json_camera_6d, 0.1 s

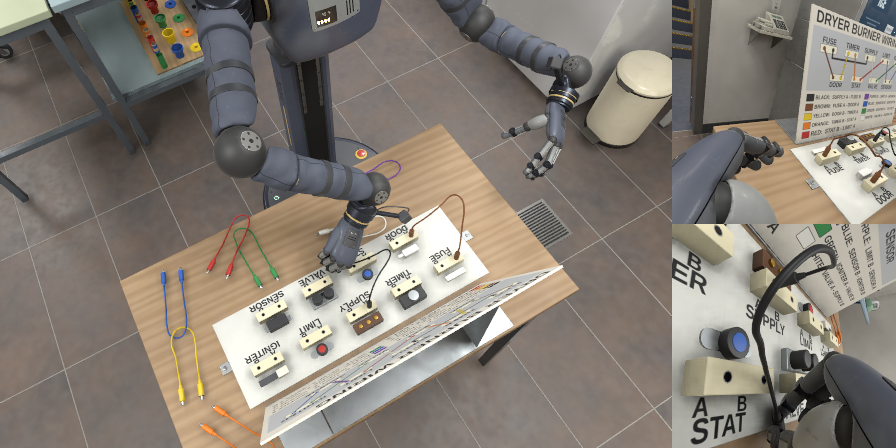R -11 90 1207, -46 35 82, -15 87 -46, 0, tips 15 38 124, 15 60 127, 6 43 71, -10 40 64, -21 39 57. L 421 -165 1182, -74 52 43, -27 -81 53, 96, tips 15 12 123, 21 -106 124, 4 -106 125, -13 -107 122, -28 -104 102. Camera 1131, -4 -46 -89
{"right": {"position": [-0.011, 0.090, 1.207], "rotation": [0.877, 0.336, 0.344, -0.153, 0.873, -0.463], "gripper": 0.000, "thumb": [0.015, 0.038, 0.124], "index": [0.015, 0.060, 0.127], "middle": [0.006, 0.043, 0.071], "ring": [-0.010, 0.040, 0.064], "little": [-0.021, 0.039, 0.057]}, "left": {"position": [0.421, -0.165, 1.182], "rotation": [-0.622, -0.276, -0.733, -0.267, -0.805, 0.530], "gripper": 0.096, "thumb": [0.015, 0.012, 0.123], "index": [0.021, -0.106, 0.124], "middle": [0.004, -0.106, 0.125], "ring": [-0.013, -0.107, 0.122], "little": [-0.028, -0.104, 0.102]}}

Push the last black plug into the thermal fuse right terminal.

{"right": {"position": [-0.011, 0.090, 1.213], "rotation": [0.879, 0.328, 0.346, -0.151, 0.880, -0.450], "gripper": 0.000, "thumb": [0.016, 0.045, 0.122], "index": [0.017, 0.047, 0.122], "middle": [0.006, 0.043, 0.068], "ring": [-0.010, 0.040, 0.061], "little": [-0.020, 0.039, 0.056]}, "left": {"position": [0.421, -0.164, 1.182], "rotation": [-0.622, -0.275, -0.733, -0.267, -0.806, 0.529], "gripper": 0.096, "thumb": [0.015, 0.012, 0.123], "index": [0.021, -0.106, 0.124], "middle": [0.004, -0.106, 0.125], "ring": [-0.013, -0.107, 0.122], "little": [-0.028, -0.104, 0.102]}}
